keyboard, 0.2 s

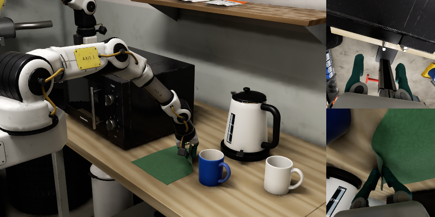R 91 653 1245, 20 94 29, -97 22 -4, 2. L -273 367 1432, 0 100 0, 64 0 -77, 72. Camera 1552, 0 36 93, 100 0 0

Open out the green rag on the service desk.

R> x2
